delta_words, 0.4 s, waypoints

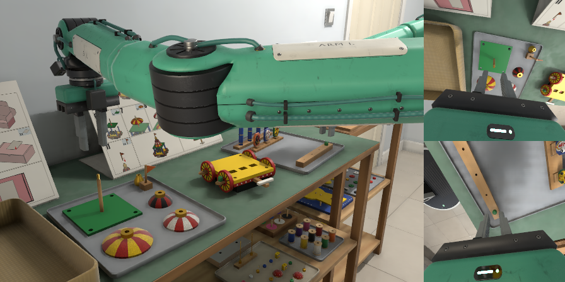R 354 369 1132, -1 100 -1, -59 0 81, 22. L -244 266 748, 0 100 -1, 73 0 68, 30. Base. Camera 436, 0 33 94, 100 0 0

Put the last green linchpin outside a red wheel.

R left 1 down 33 near 1 tipaway 0 L right 0 B500500500
